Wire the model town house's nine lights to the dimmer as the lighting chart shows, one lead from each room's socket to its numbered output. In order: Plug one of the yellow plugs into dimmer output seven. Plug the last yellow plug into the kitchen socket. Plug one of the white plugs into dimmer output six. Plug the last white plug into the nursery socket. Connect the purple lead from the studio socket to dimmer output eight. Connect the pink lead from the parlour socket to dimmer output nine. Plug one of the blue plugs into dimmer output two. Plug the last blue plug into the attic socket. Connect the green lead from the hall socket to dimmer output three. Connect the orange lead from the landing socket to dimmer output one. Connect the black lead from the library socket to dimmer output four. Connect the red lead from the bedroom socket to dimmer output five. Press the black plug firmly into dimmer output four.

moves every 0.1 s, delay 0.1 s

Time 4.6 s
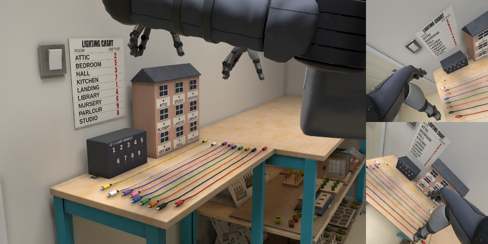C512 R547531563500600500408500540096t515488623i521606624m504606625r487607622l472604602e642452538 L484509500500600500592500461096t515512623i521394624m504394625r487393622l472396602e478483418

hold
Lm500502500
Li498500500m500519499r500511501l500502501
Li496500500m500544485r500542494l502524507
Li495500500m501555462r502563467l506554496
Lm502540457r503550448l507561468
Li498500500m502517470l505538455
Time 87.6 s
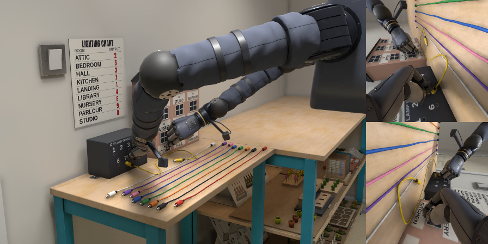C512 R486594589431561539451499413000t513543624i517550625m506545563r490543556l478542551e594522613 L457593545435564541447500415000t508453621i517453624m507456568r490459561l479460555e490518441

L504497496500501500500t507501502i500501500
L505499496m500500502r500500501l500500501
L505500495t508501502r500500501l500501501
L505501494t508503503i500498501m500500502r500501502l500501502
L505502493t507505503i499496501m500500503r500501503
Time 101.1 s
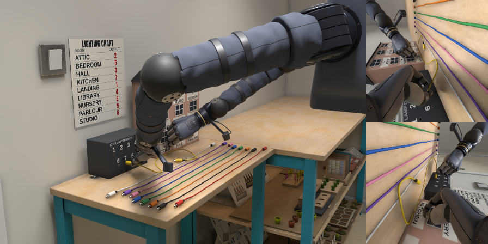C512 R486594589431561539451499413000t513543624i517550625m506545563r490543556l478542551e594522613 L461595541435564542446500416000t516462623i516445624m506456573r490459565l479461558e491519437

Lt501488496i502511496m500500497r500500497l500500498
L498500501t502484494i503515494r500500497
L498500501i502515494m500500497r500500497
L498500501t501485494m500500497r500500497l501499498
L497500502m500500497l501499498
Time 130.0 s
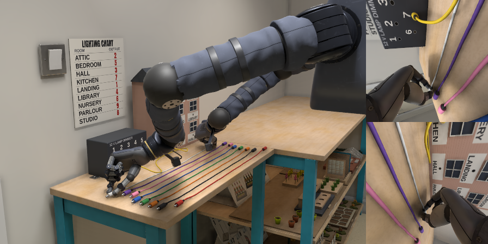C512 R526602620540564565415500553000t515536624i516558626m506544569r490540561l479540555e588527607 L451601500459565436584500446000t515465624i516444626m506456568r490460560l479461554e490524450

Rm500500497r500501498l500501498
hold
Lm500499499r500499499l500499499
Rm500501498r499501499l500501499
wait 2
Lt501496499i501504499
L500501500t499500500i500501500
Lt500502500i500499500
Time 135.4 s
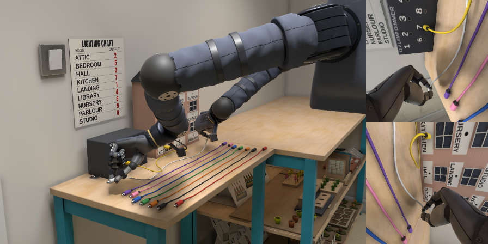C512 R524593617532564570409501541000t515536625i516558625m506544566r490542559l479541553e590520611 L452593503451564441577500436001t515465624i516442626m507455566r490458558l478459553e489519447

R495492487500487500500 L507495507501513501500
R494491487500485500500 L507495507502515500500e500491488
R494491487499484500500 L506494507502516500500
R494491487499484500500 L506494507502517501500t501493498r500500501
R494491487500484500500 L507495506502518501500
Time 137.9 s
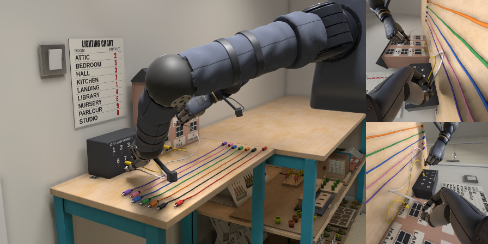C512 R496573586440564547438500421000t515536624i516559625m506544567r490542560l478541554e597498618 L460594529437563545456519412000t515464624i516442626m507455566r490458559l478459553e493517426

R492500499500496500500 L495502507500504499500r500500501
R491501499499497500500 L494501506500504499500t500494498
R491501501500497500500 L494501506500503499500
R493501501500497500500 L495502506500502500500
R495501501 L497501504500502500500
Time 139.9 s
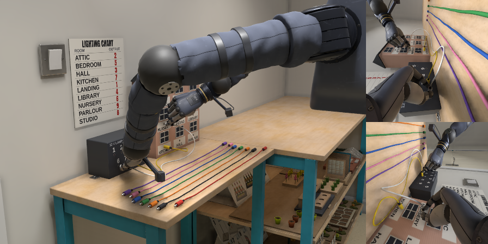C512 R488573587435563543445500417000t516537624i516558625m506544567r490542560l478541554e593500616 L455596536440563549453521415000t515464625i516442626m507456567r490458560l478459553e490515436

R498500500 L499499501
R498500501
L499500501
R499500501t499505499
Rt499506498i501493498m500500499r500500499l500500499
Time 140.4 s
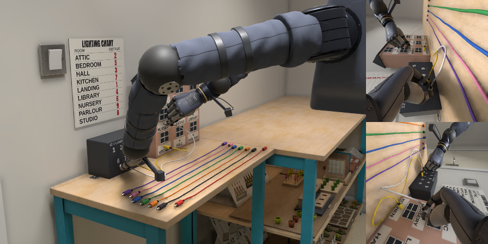C512 R487573587435563543445500417000t516537624i516558625m506544567r490542560l478541554e593500616 L454595536440563549453521414000t516463625i516442626m507456567r490458560l478459553e490515437

Rt499507498i501492498m500500498r500501498
Rt500509497i501491497m500500497l500501498
Rt500510497i501490497r500501498
Rt501511496i502490496m500501498
Rr500500498l500500499
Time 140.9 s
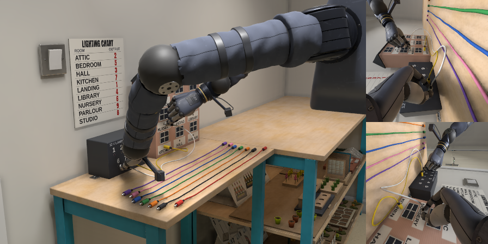C512 R487573587435563543445500417000t515537624i516557625m506544564r490543557l478541552e593500616 L454595536440563549453521415000t516463625i516442626m507456567r490458560l478459553e490515437

L499501501
Rt500505499i500495499
Rt499497502i499503502m500498511r500498510l501498508 Li501507498
R500500500t499499502i499501502 L500500500t500494498m500500499r500500499
Rt500501501i500498501
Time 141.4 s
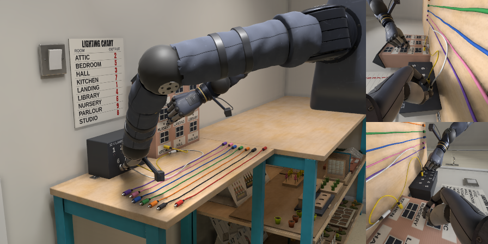C512 R487573588435563543445500417000t515540624i516554625m506543569r490541561l478540555e593500616 L454595536440563549453521415000t516463625i516442626m507456567r490458559l478459553e490515437

Rt500503500i501496500
Rt501505498i501495498
Rt501510497i502490497m500500497r500500497l500500498
Rt501513495i502488495 Li502508497
Rt501512496m500500497r500500497l501500497 Lt500492497m500499499r500500499l500500499
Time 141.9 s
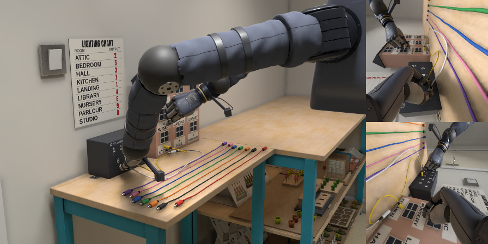C512 R487573588435563543445500417000t515542624i517553626m506543572r490541564l479539558e593500616 L454595536440563549453521415000t516464625i516442626m507456566r490458559l478459553e490515437

Rm500500497r500500497 Li501508497m500499498
Rm500500497r500500497l501501498 Lr500499498
Rm500500497r500500497l500500498
Rm500500497r500500497l500500498
Rm500500497l500500498
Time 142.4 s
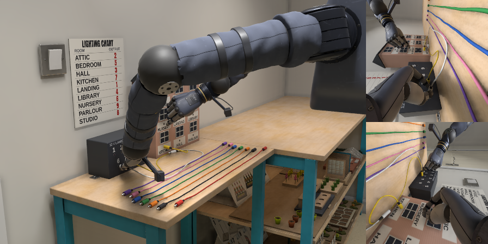C512 R487573588435563543445500417000t515543624i517552625m506543568r490540560l479540554e593500616 L454596536440563549453521414000t515464624i516443625m507455565r490457557l478459552e490515437

Rt501510496i501490496
Rt501503498i500496498m500500502r500500502l500500502 L499499500
Rt501495500i500504500m500500506r500500506l500501504
Rt500492500i499507500l500499505 L498498501
Rt500493501m500500503r500500504l500499504
Rm500500502r500500502 L497499501t500491497i501509497m500500499l500499499
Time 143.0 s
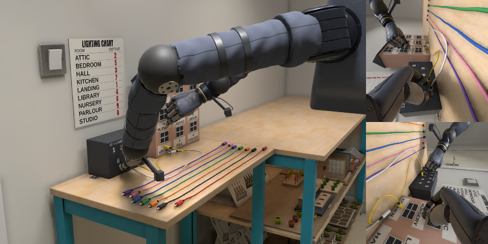C512 R487573588435563543445500417000t515539624i516556625m506543571r490540564l479540557e593500616 L454595536440563549452521415000t515464624i516443625m507455565r490457557l478459552e490515437

Rm500500502 L497499501t500489497i502510497
Rm500500502r500500501l500500501 L497499501t500488496i502512496r500500499
Rm500500502 Lt500486495i502514495m500500499
L497500502t500485495i502515494
L497500502t501483494i503517493
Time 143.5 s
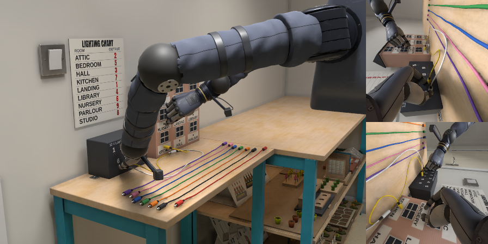C512 R487573588435563543445500417003t515534625i516560625m506543574r490540566l479539560e593500616 L453595536440563549452521415000t516463624i516443625m507455564r490457556l478458551e489514438

L497500502
hold
hold
hold
L498501501t501489496i502511496
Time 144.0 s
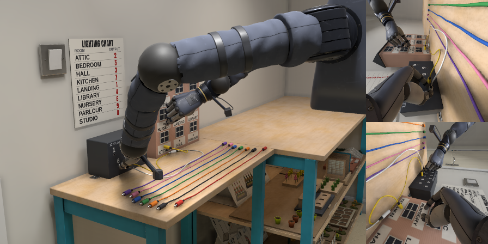C512 R487573588435563543445500417003t515534625i516560625m506543574r490540566l478539560e593500616 L453594537440563549452521415000t516459623i517448624m507455563r490457556l478458551e489514438

Lt501492497i501508497
Lt500502502i499494502m499501511r500502510l501503508
L500501500t500500502
L501500500t500499501
L502499499t501497499i501505499
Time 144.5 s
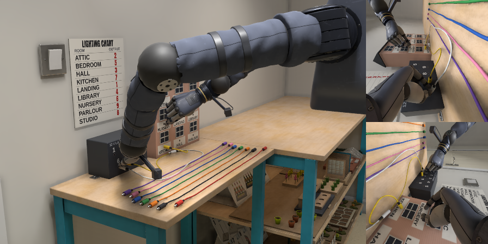C512 R487573588435563543445500417003t515534625i516560625m506543574r490540566l478539560e593500616 L452594537440563549452521415000t514459624i516444625m506457572r490459564l479461557e489514438

L504498498t502490496i502512496m500500498r500500498l500499499
L500500500t503485493i503518493m500500497r500500497l501500497
Lt503485494m500500497r500500497l501499497
Lt502486494m500500497r500500497
Lm500500497r500500497l500500498
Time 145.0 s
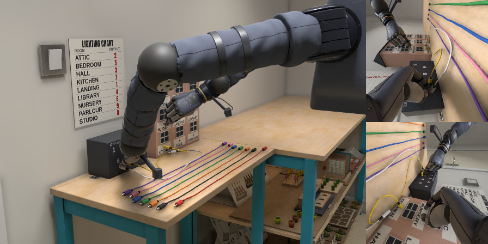C512 R487573588435563543445500417003t515534625i516560625m506543574r490540566l478539560e593500616 L453594537440563549453521415000t514457623i517447625m506456571r490459563l479461557e489514438

Lt502490496i502510496m500500497r500500497l500500498
Lt502496499i501505499m500500497r500500497l500500498
L500499500r500499499l500499499
L500498500m500500499
L501497499t501493498i501506497r500499499
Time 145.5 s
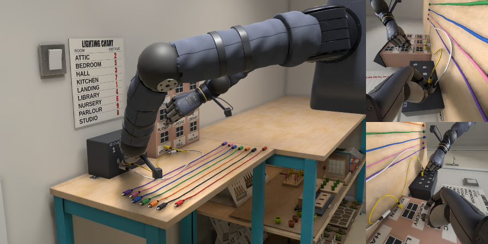C512 R487573588435563543445500417003t515534625i516560625m506543574r490540566l478539560e593500616 L453594537440563549453521415000t514458624i517447625m506456567r490459559l479460554e489514438

L503497498i501507497m500499499l500499499
L505498497t501491497i501508497m500499498r500499498l500499498
L507500497t502490496i502510496m500499497r500499498
L508501496t502489496i502511496
L510503495t502488495i502512495r499499499
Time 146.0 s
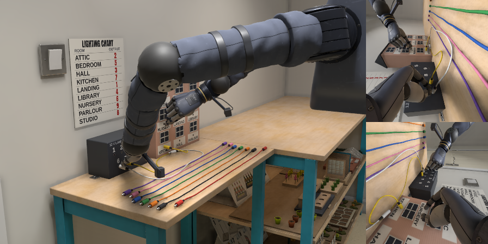C512 R487573588435563543445500417003t515534625i516560625m506543574r490540566l478539560e593500616 L455593536440563549453521414000t514457624i517447625m506455564r490458558l478458552e490514435

L507502497t502487495i501513495
Lt502486495i502514494
L501500500t503485494i503515493
Lr500500499l500500499
hold
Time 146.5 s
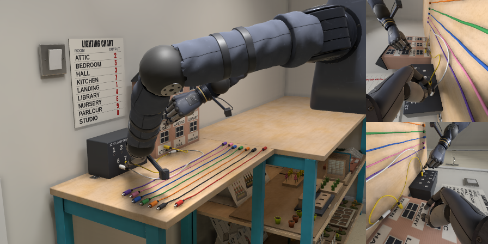C512 R487573588435563543445500417003t515534625i516560625m506543574r490540566l478539560e593500616 L457594534440563549453521414000t514457624i519448625m506455563r490457557l478458552e491515433

Li498514494
hold
L501500500
hold
Lm500500499
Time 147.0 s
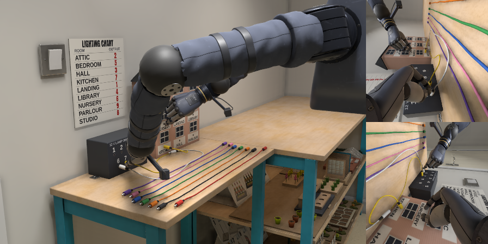C512 R487573588435563543445500417003t515534625i516560625m506543574r490540566l478539560e593500616 L458594534440563549453521415000t513456623i516448625m506455563r490457556l478458551e491515432

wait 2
Li503515494
L500500499t503493497i502508496m500500502r500501502l500501501
Lt502504500i499498499m500500505r500501504l501502506
Lt501510501i497492500m500501508r500502508l501502505
Lt501509501i498492501m500500507l501501506
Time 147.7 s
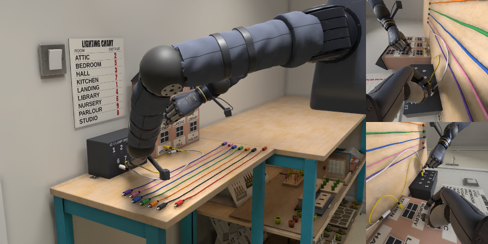C512 R487573588435563543445500417003t515534625i516560625m506543574r490540566l478539560e593500616 L458594534440563549453521414000t514459623i517446624m506455566r490458559l478460554e491515432

Lm500499504r500501505
Lm500500502
Lt500501500m500500502r500500502l500500502
Ll500500501
L500502500m500501501
L499504500m500501501
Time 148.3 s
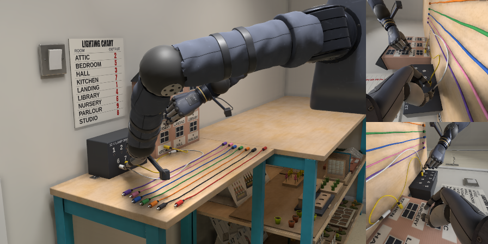C512 R487573588435563543445500417003t515534625i516560625m506543574r490540566l478539560e593500616 L458594534440563549453521414005t515467624i516439626m506455573r490460566l479461560e491515432

L499505500
L499505500
L499505500
L500504500
hold
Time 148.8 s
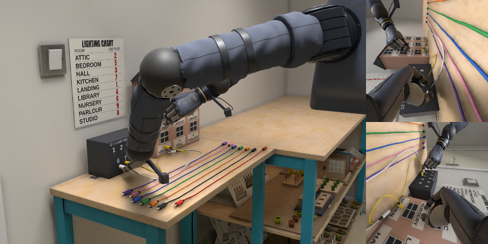C512 R487573588435563543445500417003t515534625i516560625m506543574r490540566l478539560e593500616 L457597534440563549453521415004t515467624i516439626m506456574r490460566l479461560e491516434

L500500500
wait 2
L499500502t500495500i500505500
L498500503
L498500502i501506500
Lt500496500i501506500
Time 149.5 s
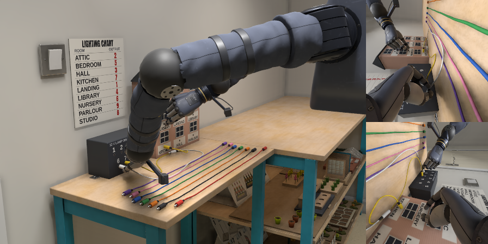C512 R487573588435563543445500417003t515534625i516560625m506543574r490540566l478539560e593500616 L457597535440563549453521415000t515464624i516443626m506456574r490460566l479461560e490517435

Lt500497499i501504499
Lt501493497i501508496m500500498r500500498l500500498
Lt501489496i502510495m500500497r500500497
Lm500500497r500500497l501500497
Lt500493498i501508498m500500497r500500497
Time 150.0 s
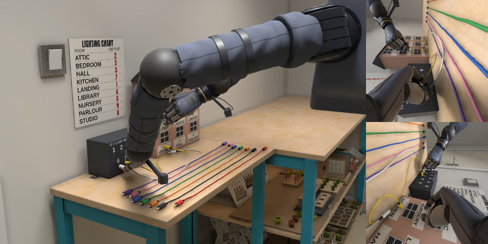C512 R487573588435563543445500417003t515534625i516560625m506543574r490540566l478539560e593500616 L456597535440563549453521414000t515462624i516445625m506456572r490460565l479461558e490517435

Lt500495499i500506499m500500497r500500497l501499498
Lm500500497r500500497l500500498
Li501507498m500500497r500500497l500500498
Lt501492498i502508497m500500497r500499498l500499498
L499500501t501491497i502509497r500499498
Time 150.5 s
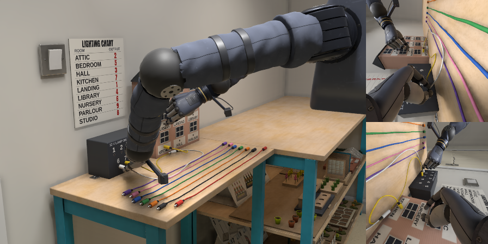C512 R487573588435563543445500417003t515534625i516560625m506543574r490540566l478539560e593500616 L457597535440563549452521415000t515463624i516445626m506456567r490460560l479461555e490517435

L498500501t501489497i502510497m500499498r500499498l500499498
L498499501t501491497i501509497m500499498r500499498
L497499501t500490497i501510496r500499498l500499498
L496499502t500489496i501512495
L496498503t500488496m500500499r500499499
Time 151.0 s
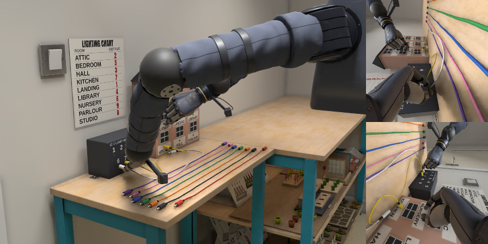C512 R487573588435563543445500417003t515534625i516560625m506543574r490540566l478539560e593500616 L456597535440563549452521415000t516462624i517446626m506455564r490458557l479459552e490516435

L495497502
L494497502
L494498503
L493499503
L493499503
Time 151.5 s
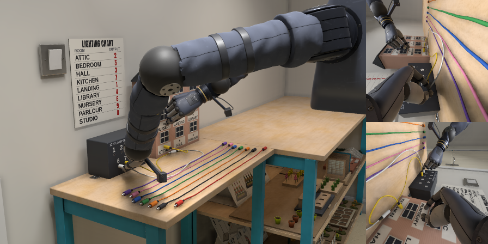C512 R487573588435563543445500417003t515534625i516560625m506543574r490540566l478539560e593500616 L456596535440563549452521415000t516463624i516446625m506455563r490457556l478458551e490516436

L494500503
L494500503
L494499503
hold
L494500503
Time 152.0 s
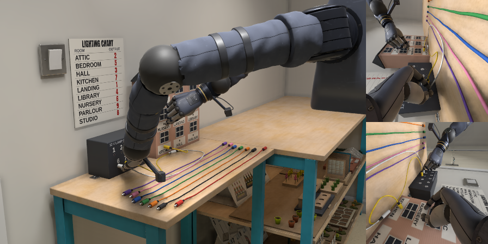C512 R487573587435562543445500417003t515534625i516560625m506543574r490540566l478539560e593500616 L455596535440564549452521415000t516463624i516446625m506455563r490457556l478458551e490515437

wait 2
L495500502
L497501501
L498501500
L500501498
L501501498
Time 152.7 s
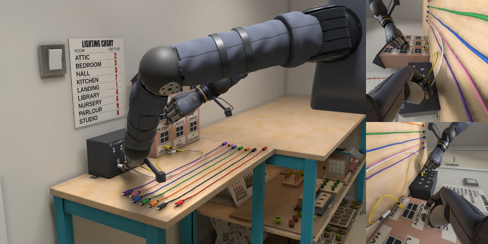C512 R487573588435563543445500417003t515534625i516560625m506543574r490540566l478539560e593500616 L455596535440563549452521415000t515463624i516446625m506455563r490457556l478458551e490516436

L502501499
hold
hold
L501500499500503500500
L501499498500505500500t501492497i501507497m500500502r500500502l500501501
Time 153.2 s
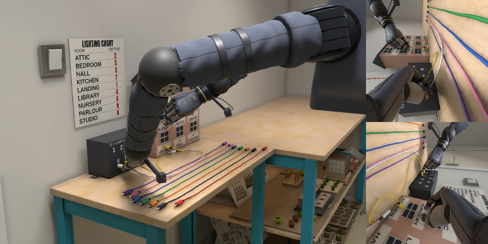C512 R487573588435563543445500417003t515534625i516560625m506543574r490540566l478539560e593500616 L455596535440563549453521415000t514462624i516446625m506455563r490457556l478458551e490516436

L502497498500505500500t501499499i500499499m500501503r500503503l500501503
L504495497499503501500t501504500i499494500m500501509r500501505l501503506
L504491497t501505500i499494500m500501505r500501504l501502507
L505489497498500501500t501505501i499494501
L505490496497500501500t501502500i500498500m500500502r500500502
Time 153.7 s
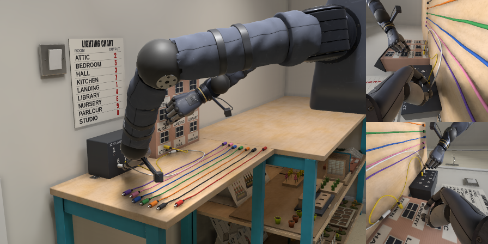C512 R487573588435563543445500417003t515534625i516560625m506543574r490540566l478539560e593500616 L457594534442563552447520418002t515465624i516441625m506456570r490459561l479461557e489512436

L506491494498500501500r500500502
L507491492497499502500m500500502r500500502
L508491491496499503500m500500502r500500502
L508492491496498503500r500500502
L508494492496498502500e512520475
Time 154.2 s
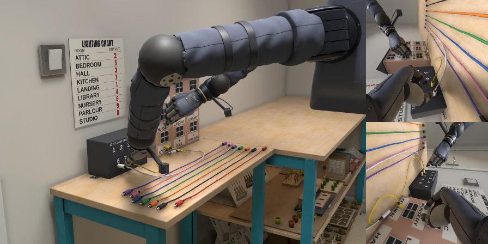C512 R487573588435563543445500417003t515534625i516560625m506543574r490540566l478539560e593500616 L460589530440564548447513416004t515467624i516439625m507456573r490459564l479461559e491510427

L508496495e516528477
L504495496499500501500e518532480
L499497494499499502500
hold
hold
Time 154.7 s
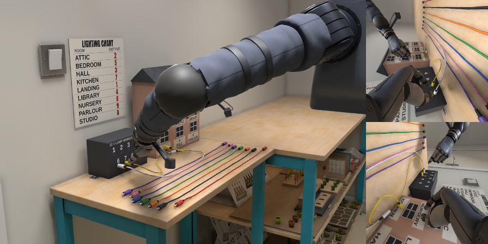C512 R487573588435563543445500417003t515534625i516560625m506543574r490540566l478539560e593500616 L463587526437564543449507414004t515467624i516439625m507456574r490459566l479461559e499524416

L500499501500500500500
hold
Rt500498500i500502500
R504501500t500497500i499503500
R509502500500499499500
R515505501499498499500i500502500
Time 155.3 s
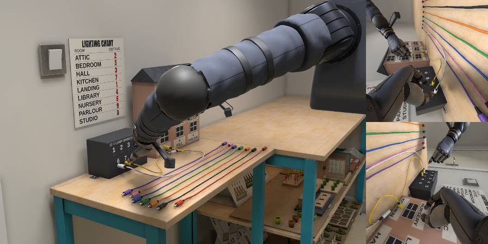C512 R488573588435563543445500417005t515533625i515561625m506543575r490540566l478539560e593500616 L462587526437564543449507414004t515467624i516439625m507456574r490459566l479461559e499524416

R520508502499498499500
R521511503500497499500
R519511505500497500500
R518514509500497500500
R519515512500496499500
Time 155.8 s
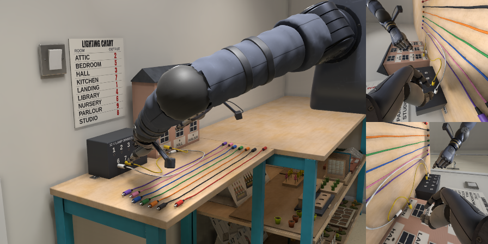C512 R498578589434564540449500414007t515531625i516563625m506543575r490540566l478539560e602504620 L462586526437564543449507414004t515467624i516439625m507456574r490459566l479461559e499524416

R521516515500496500500
R521517517499496500500
R519518517499496500500
R517517515500496500500
R513517512500497500500
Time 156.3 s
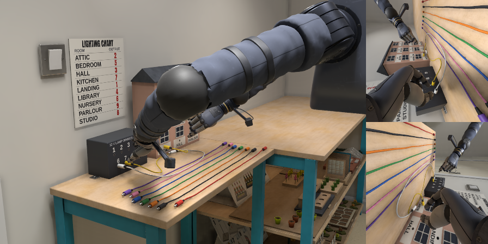C512 R508587597431564534455500410007t515531625i516563625m506543575r490540566l478539560e615512624 L462586526437564543449507414004t515467624i516439625m507456574r490459566l479461559e499524416

R508517509500498500500
R506518506500498500500
R504518504500498500500
R503516504500498500500
R502512502
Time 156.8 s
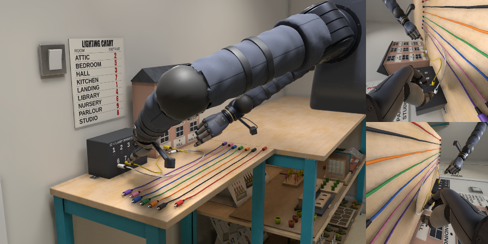C512 R513597601430564531460500408007t515531625i516563625m506543575r490540566l478539560e620521623 L462586526437564543449507414004t515467624i516439625m507456574r490459566l479461559e499524416

R501506501500499500500
hold
R500500500
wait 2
R500501500502500500500
R500503501504500499500
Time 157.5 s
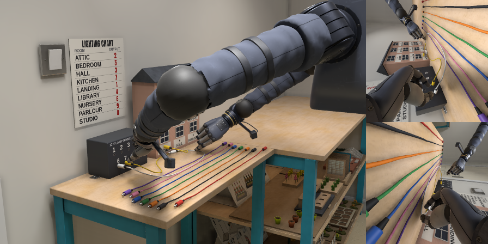C512 R514600602429565529461500408007t515531625i516563625m506543575r490540566l478539560e621524622 L462587526437564543449507414004t515467624i516439625m507456574r490459566l479461559e499524416

R500503501
R500502501
R502502502
R503500504
R505499505
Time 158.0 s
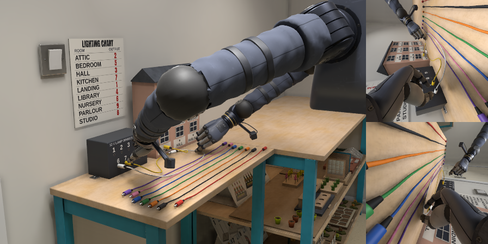C512 R514602603430564532461503408007t515531625i516563625m506543575r490540566l478539560e620524622 L462587526437564543449507414004t515467624i516439625m507456574r490459566l479461559e499524416

R508499506
R510500506
R511501505
R512501504
R512500504
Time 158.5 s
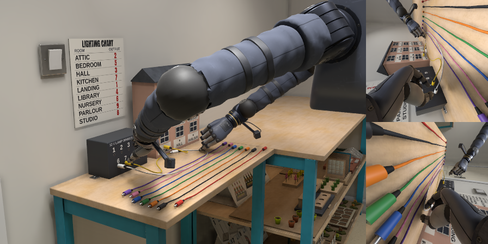C512 R518602606430564532461504408007t515531625i516563625m506543575r490540566l478539560e624524623 L462587526437564543449507414004t515467624i516439625m507456574r490459566l479461559e499524416

R511500505
R511500506
R511500506
R510501505
R508501504
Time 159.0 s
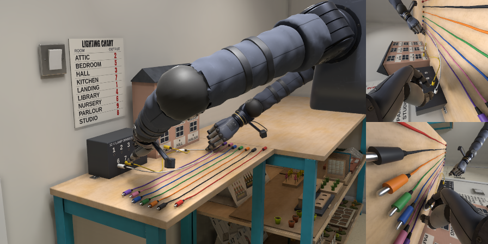C512 R525602608430564532462503408007t515531625i516563625m506543575r490540566l478539560e631523623 L462586526437564543449507414004t515467624i516439625m507456574r490459566l479461559e499524416

R505501503i500499500
R503501502
hold
Ri500498500
R500501501
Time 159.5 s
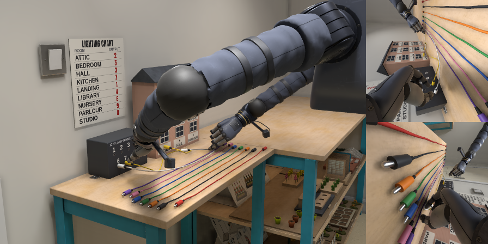C512 R527602610430564532461503408008t515531625i515564626m506543575r490540566l478539560e633524624 L462586526437564543449507414004t515467624i516439625m507456574r490459566l479461559e499524416

hold
R501501502i500497499
R501501504
R502501506
R503500506
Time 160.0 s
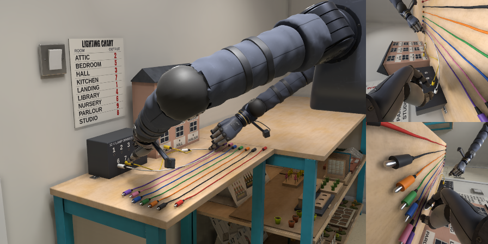C512 R527602610430564531462503408007t515531625i515563626m507543575r490540566l478539560e633524624 L462587526437564543449507414004t515467624i516439625m507456574r490459566l479461559e499524416

R503500506
R502500505
R502500505
R503500505
R503500505
